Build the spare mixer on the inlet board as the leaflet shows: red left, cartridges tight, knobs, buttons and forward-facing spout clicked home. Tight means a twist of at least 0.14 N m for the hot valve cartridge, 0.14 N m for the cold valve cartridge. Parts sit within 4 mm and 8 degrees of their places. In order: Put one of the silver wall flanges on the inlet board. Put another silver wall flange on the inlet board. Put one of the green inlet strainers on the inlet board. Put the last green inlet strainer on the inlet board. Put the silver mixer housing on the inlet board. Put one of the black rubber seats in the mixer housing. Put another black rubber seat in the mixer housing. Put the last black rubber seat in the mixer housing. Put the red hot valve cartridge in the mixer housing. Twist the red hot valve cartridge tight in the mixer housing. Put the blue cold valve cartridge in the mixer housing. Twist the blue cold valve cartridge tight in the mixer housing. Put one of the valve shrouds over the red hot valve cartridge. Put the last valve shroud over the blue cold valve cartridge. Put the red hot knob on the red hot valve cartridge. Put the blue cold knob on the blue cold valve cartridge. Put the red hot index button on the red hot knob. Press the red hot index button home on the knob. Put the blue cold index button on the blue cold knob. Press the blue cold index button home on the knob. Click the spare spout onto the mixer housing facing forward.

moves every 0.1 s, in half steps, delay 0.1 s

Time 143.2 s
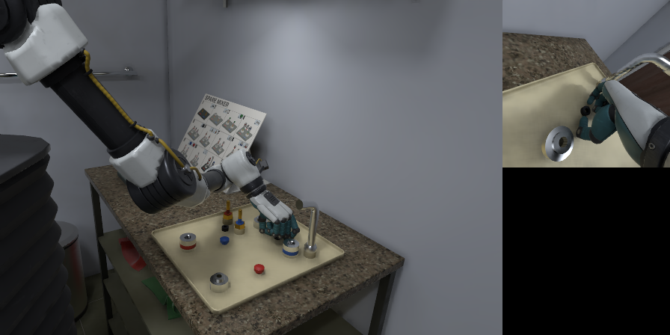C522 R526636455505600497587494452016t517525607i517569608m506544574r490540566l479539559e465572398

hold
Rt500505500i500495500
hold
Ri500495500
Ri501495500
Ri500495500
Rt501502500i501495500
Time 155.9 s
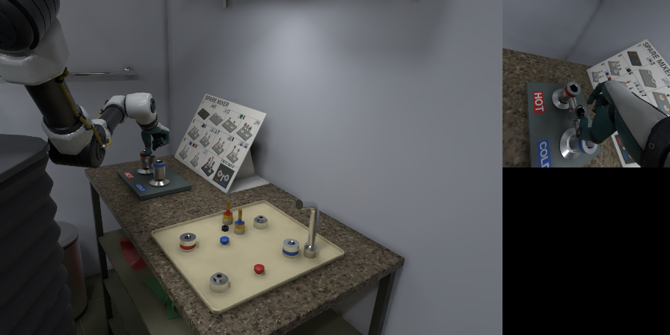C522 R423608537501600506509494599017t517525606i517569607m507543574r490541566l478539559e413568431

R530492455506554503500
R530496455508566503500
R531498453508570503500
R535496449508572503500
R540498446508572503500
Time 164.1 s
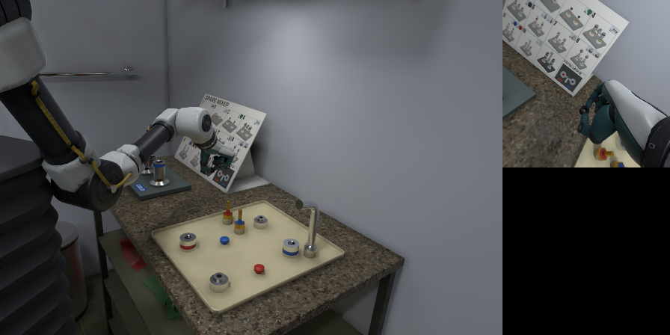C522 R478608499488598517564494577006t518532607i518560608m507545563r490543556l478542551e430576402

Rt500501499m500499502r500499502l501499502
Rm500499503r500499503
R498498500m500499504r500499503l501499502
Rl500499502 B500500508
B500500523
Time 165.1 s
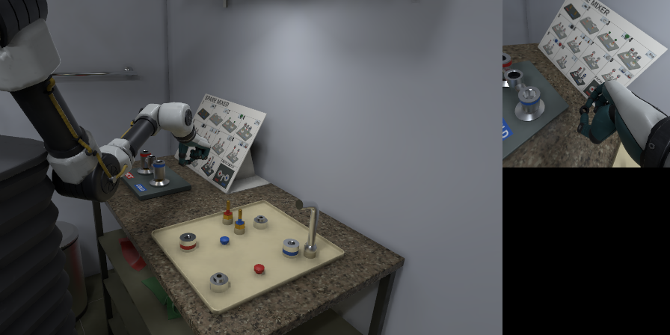C522 R454608515485598516548494587006t518531607i518560608m507544567r490542560l478540554e426576410

B500500558
B500500547
B500500531
hold
hold
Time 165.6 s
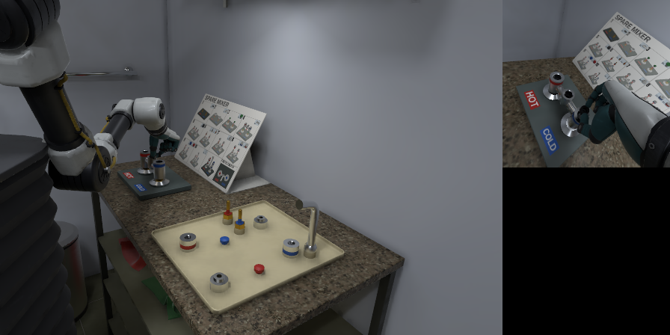C522 R430608526482598513533494594006t518531607i518560608m507544567r490542560l478540554e419576419

hold
hold
hold
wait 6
R498498498
R501502496
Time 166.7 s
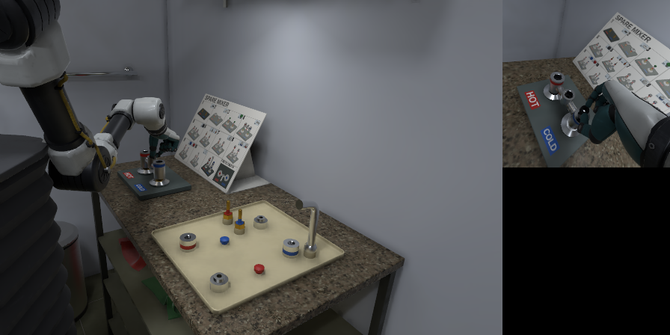C522 R431608526482598513533494594006t518531607i518560608m507544567r490542560l478540554e419576419

R503506496
R503506496
R503504496
R503504496
R501504496
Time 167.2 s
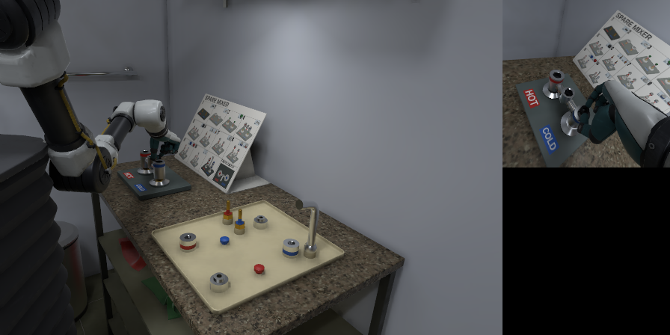C522 R431609526482598513533494594006t518531607i518560608m507544567r490542560l478540554e419577419

R500504498
R498502498
R498500500
R498502498
R498502498
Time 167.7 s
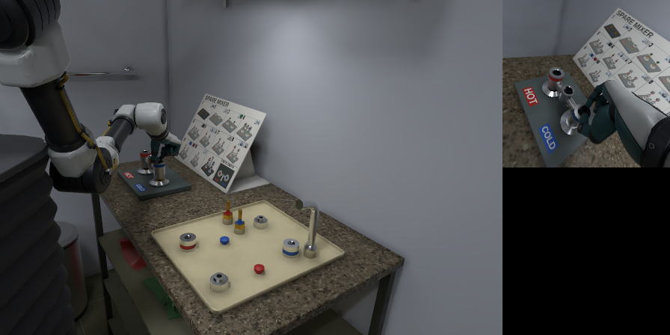C522 R432611526482598513533494594006t518531607i518560608m507544567r490542560l478540554e420577418

R498502498
R498502498
hold
hold
hold
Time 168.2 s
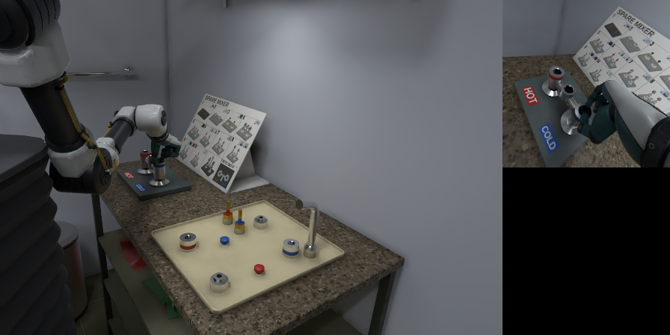C522 R432612526482598513533494594006t518531607i518560608m507544567r490542560l478540554e420577418

hold
Ri500498499
Rt500500501i500499500
Rt500497500i500502500
Rt500495500i500504500
Rt499492500i499509499m500500502r500499502l500500501
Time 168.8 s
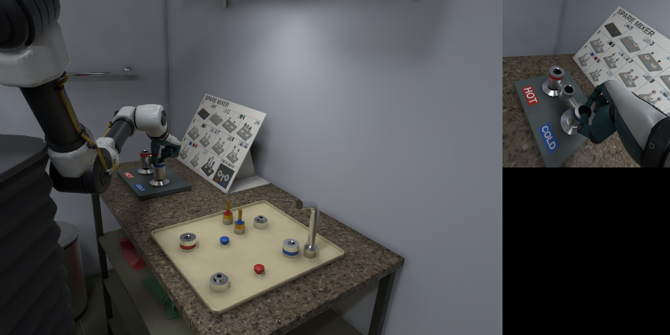C522 R432612526482598513533494594009t518529606i518563608m507544567r490542560l478540554e420577418

Rt499492501m500500504r500498503l501499502
Ri499504500m500500505r500499505l501499504
Rt499496500m500500504
R498496500t499500500m500500503r500500502
R498490500t500503500r500500501l500500501
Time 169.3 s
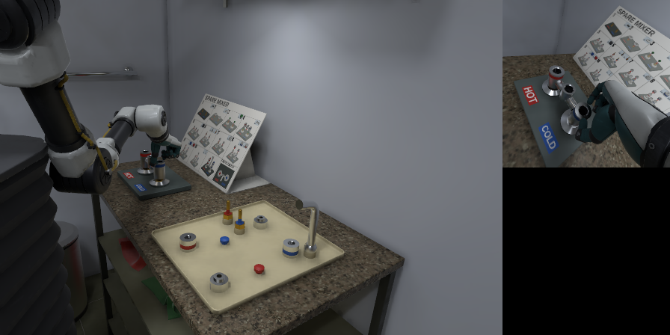C522 R432613526482598513533494594021t517521607i517569608m507544573r490540565l479539558e420577418

R498484500r500500501l500500501
R496478497
R496472497
R498466500
R498468500
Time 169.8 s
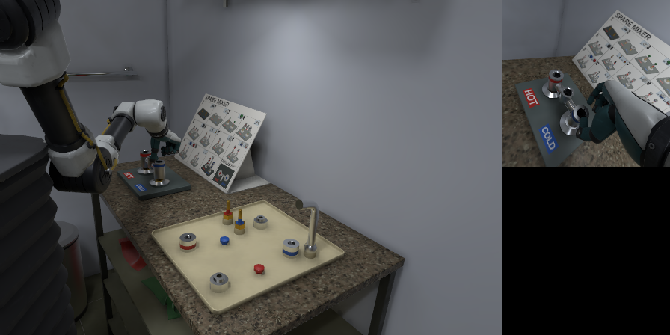C522 R432608526482598513533494594017t517524607i517569608m507544574r490540566l479539559e420577418

R498474500
R498484498
hold
hold
R498496498
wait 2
R508488489500504500500
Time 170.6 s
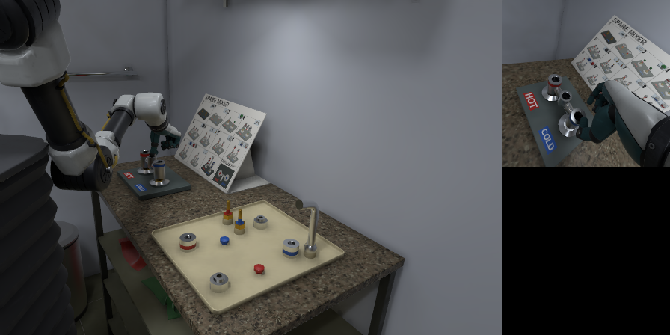C522 R432604526482598513533494594017t517524607i517569608m507544574r490540566l479539559e420576419

R520482479498506500500
R537484464498512500500
R551490450496520497500
R569494433492538497500
R578494426489554496500
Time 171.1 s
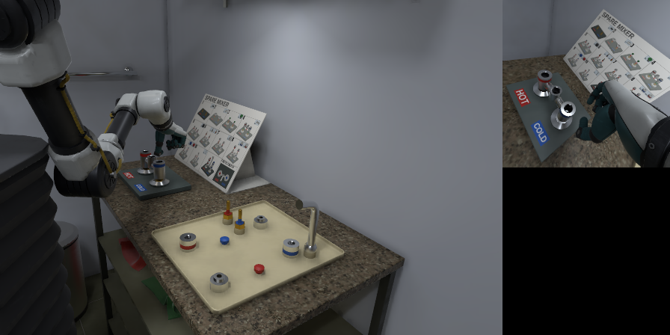C522 R441602518485598513544495590017t517524607i517569608m507544574r490540566l479539559e425579413

R585496422489556496500
R585496422490550496500
R585498420490546496500
R587498420490546496500
R587498422490546496500
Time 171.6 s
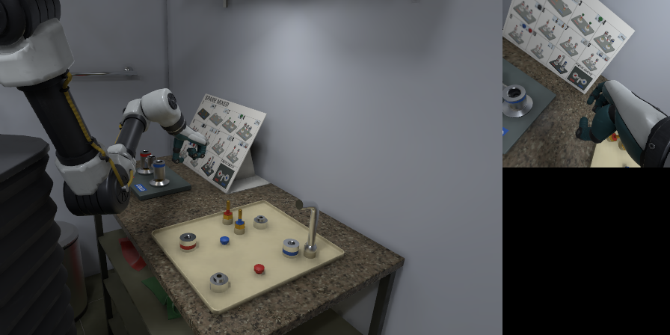C522 R461602499492599510577500564017t517524607i517569608m507544574r490540566l479539559e434582404

R585498422489550494500
R583500423487554494500
R580504427487556496500
R570516439490542496500
R553528452494524497500
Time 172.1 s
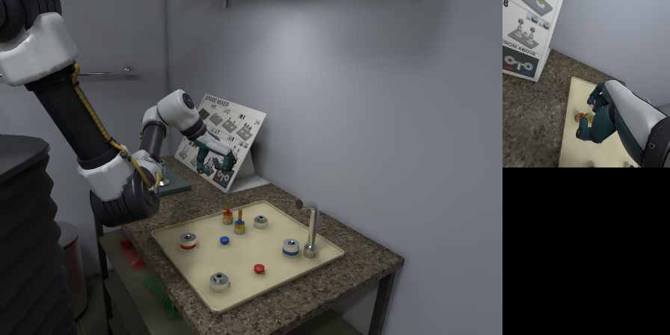C522 R484602479499600503597501524017t517524607i517569608m507544574r490540566l479539559e450579396

R529536473496512499500
R508534489498508500500
R498520500498506500500
hold
hold
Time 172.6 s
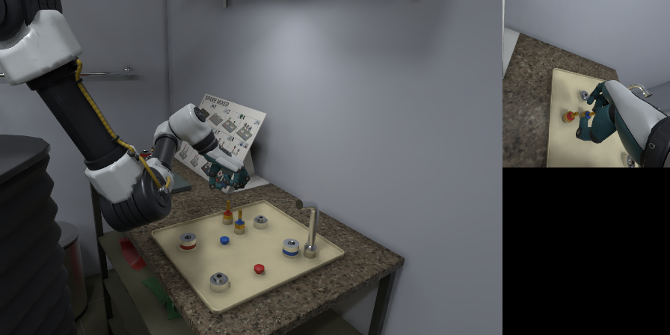C522 R492610473500600500600500510017t517524607i517569608m507544574r490540566l479539559e455578392

R498498500
hold
hold
hold
R498498502
hold
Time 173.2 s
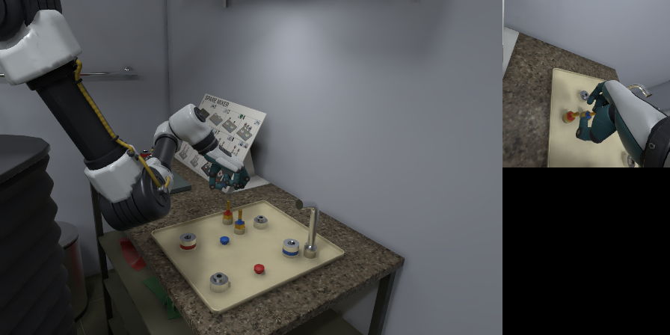C522 R492610473500600500600500510017t517524607i517569608m507544574r490540566l479539559e454578392

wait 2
Rt500500501i500501502m500500501
Rt501495508i500508511m499501512
Rt502482516i501522517m498514535
Rt499471515i504530513m499544547
Rt498470507i505522505m501557536
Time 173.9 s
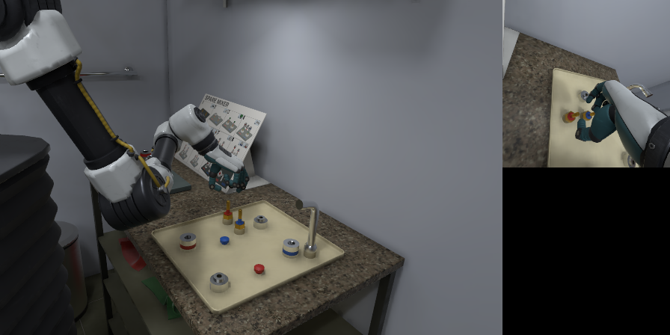C522 R492611473500600500599500510041t518512620i517587624m505550601r490540566l479539559e454578392

Rt498482500i506509499m502544514
Rt498492499i504505499m501523501
Ri502504499
hold
R498498500500502498500t500511501i500488501m500492499
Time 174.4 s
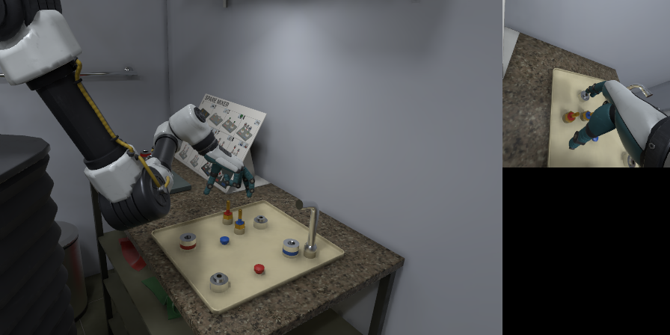C522 R492611473500600500599500510096t515488623i524606624m506605626r490540566l479539559e454578392

R498506502500506498500t500516502i500488501m500489500
R496518501500510500500i500488500m500488500
R496538501502514500500i500489500m500488500
R498552500502512500500i500488500m500488500
R498554500t500502498i500488500m500488500
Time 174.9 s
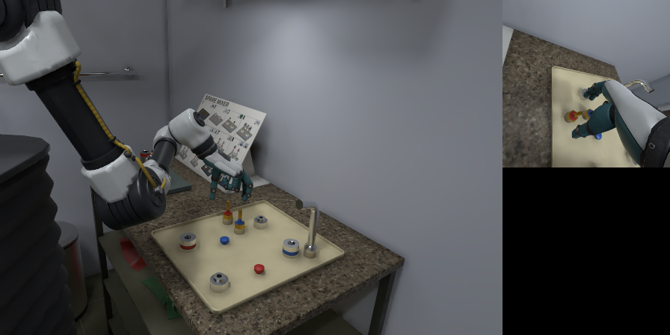C522 R491617473500600500600500502068t515505626i524587626m506589625r490540566l479539559e450580394

R498546500500502500500t500507499i500488500m500488500
R498532500t500510500i500495500m500493500
R498520500t500511500i500496500m500495500
R498512500t500501500m500499500
Rt500505499i500494499m500495499r500500499l500500499
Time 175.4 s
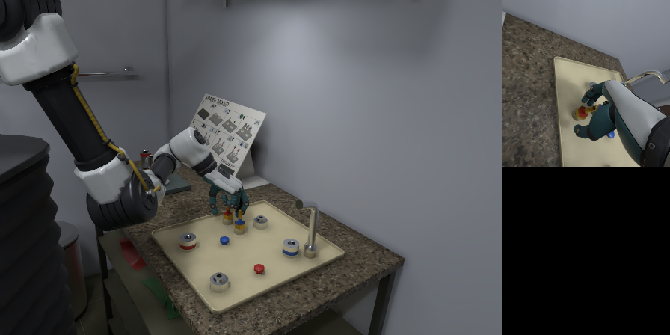C522 R491626473500600500600500500046t515514625i524575626m506576625r490540566l479539559e448580394

R498500500t500504500i500499500m500498500r500500501l500500501
Rt500505500i500498500m500497500r500500501
Rt500504500i500496500m500496500l500500501
Rt500505500m500495500
Ri500495500m500495500
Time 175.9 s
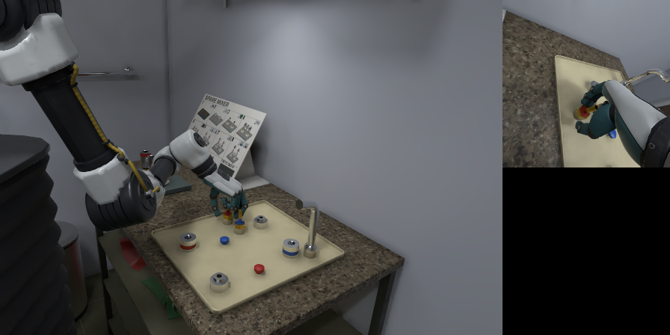C522 R491627473500600500600500500036t515520624i524570625m506571625r490540566l478539560e448580394

Rt500504500i500496500m500495500
Rt500504500i500496500m501500500
Rt500505500i500501500m500501500
Rt500505500
Rt500505500
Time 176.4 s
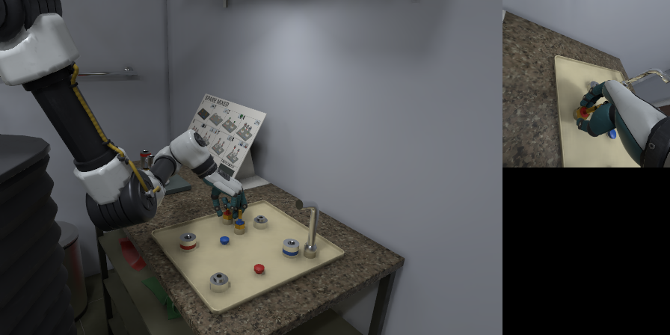C522 R492627473500600500600500500026t515526624i524566625m507568626r490540566l478539560e448580394

Rt500505499i499496499m500496499r500500499l501500499
R500498498t501512496i499492498m500492497r500500497l501500497
Rt502517494i499489497m500489496
Rr500500497l501500497
Rt501518495r500500497l501500497
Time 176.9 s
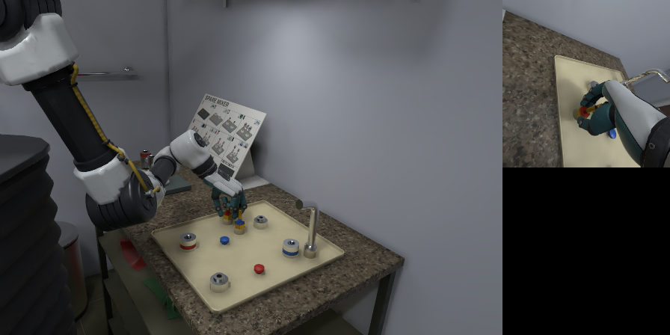C522 R492628473500600500600500501021t515529624i524565625m506566625r490540564l479539557e448580394

Rt501518494r500500497
Ri498490498r500500497l500500498
Rt502519494m499490497r500500497l500500498
Ri498490497l500501498
R498492500r500501497l500501498
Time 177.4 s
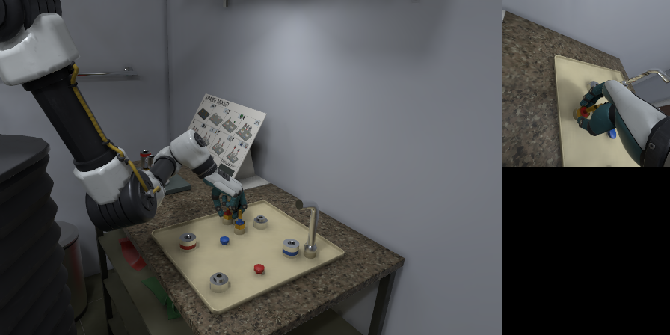C522 R492627473500600500600500501021t515530624i524565626m506566625r490540559l479539554e448580394

R498484500t502520494
R498474500
R498466500r499501499l500501499
R490456510500490498500
R481450525500474498500
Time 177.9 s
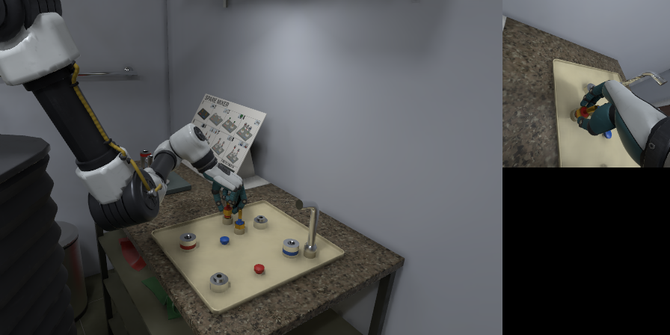C522 R491622473500600500600500501021t515529624i523565625m506566625r490541557l479540551e449580394

R472438542500456500500r500502499l500501500
R466426553498442500500
R461424562498434500500
R455432571500428500500
R455448573500426500500
